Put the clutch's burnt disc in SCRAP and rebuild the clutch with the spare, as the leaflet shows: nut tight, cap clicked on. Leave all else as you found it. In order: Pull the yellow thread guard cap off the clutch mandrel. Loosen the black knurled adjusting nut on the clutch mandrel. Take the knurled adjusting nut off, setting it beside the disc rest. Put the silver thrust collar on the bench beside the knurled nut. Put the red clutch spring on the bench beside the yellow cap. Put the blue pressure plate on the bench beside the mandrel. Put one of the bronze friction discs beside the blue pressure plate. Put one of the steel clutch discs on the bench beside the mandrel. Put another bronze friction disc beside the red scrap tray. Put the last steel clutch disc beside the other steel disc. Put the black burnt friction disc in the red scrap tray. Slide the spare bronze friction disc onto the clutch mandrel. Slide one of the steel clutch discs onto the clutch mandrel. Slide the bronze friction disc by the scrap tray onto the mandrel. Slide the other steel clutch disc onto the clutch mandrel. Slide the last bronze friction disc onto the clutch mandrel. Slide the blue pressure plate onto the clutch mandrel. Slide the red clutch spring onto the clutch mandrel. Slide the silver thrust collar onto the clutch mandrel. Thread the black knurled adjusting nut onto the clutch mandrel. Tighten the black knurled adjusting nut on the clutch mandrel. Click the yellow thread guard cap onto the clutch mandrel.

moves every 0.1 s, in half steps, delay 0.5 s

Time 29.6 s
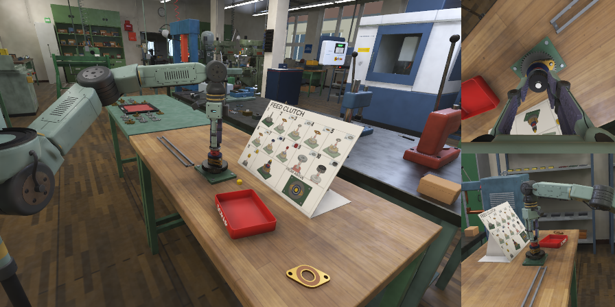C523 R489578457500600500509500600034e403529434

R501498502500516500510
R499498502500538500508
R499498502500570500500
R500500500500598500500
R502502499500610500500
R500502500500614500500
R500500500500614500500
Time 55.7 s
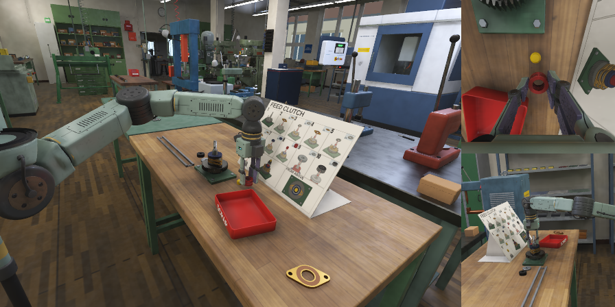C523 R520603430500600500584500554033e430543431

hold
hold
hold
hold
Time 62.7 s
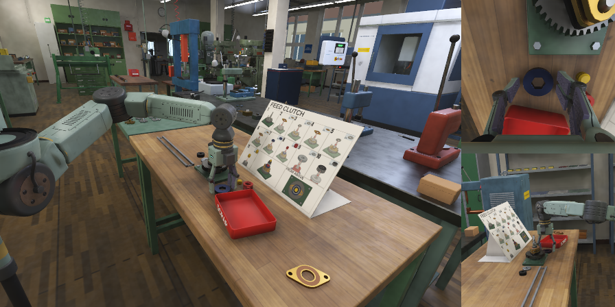C523 R498608425500600500584500554068e408544439

R481436575
R479450588
R478466591
R478486586
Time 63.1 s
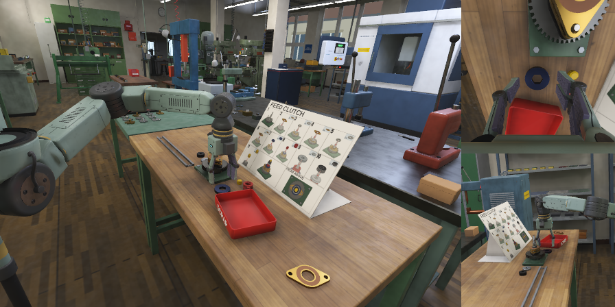C523 R497597428500600500584500554068e407540438

R482506570
R489528547
R496538522
R499534509
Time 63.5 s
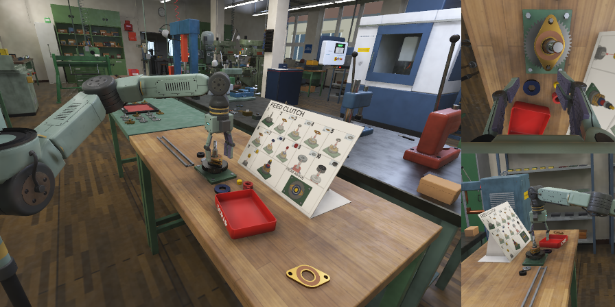C523 R493585444500600500584500554068e404535437

R500520500
R499510498
hold
hold
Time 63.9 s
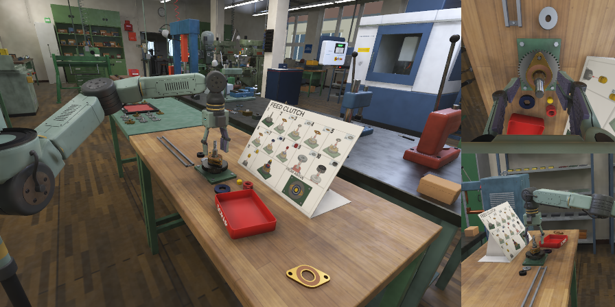C523 R490587457500600500584500554068e402537438

hold
R502498499500500500482
hold
R500500500
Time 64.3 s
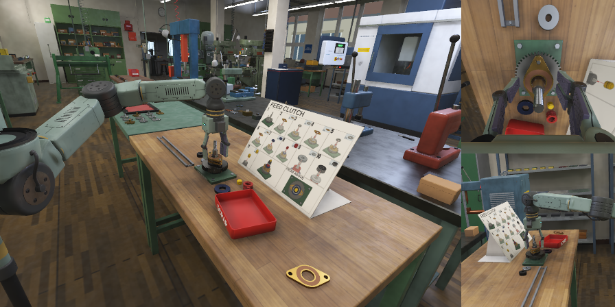C523 R489591457500600500584500554068e401540439

hold
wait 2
R500494500500500500493
R500476500500500500504
R500450500
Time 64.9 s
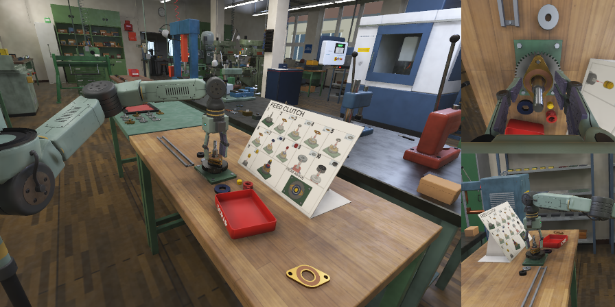C523 R490591457500600500584500554056e401540439

R500420500
R499406498
R498408494
R493430483
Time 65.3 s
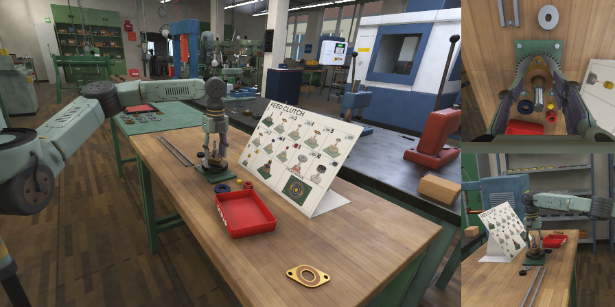C523 R489591457500600500584500554055e401539439

R485468457e482486497
R479502431
R472532416
R471552411
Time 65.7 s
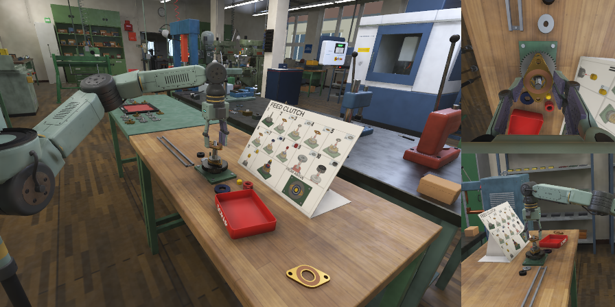C523 R490577457500600500584500554055e403533436

R470566409
R472574415e473546521
R474578422e482556524
R476584428e485548519
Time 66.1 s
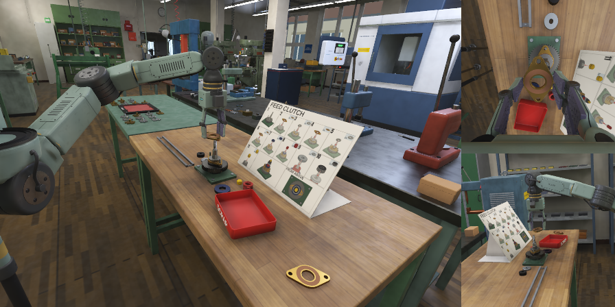C523 R487568449500600501584499554055e400529434

R478586436
R485582450
R490574467
R495560483
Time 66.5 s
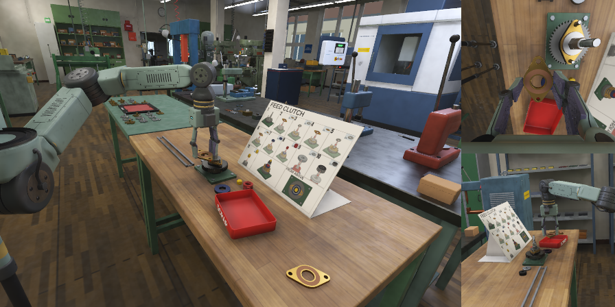C523 R481581430500600501584499554055e392532436

R498540494
R499524498
hold
R500502500
